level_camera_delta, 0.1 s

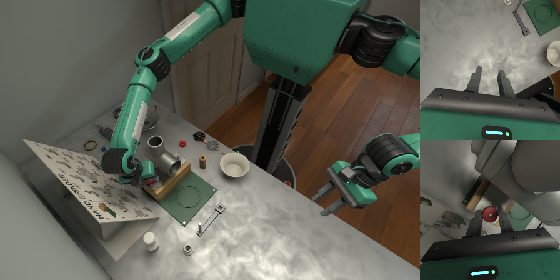R -201 760 433, 23 94 26, 96 -26 10, 31. L 310 601 271, -43 89 -17, -22 8 97, 33. Base. Camera 864, 1 77 63, 100 -2 0

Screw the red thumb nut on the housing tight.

R500500500511548515469 L500500500 B500500500
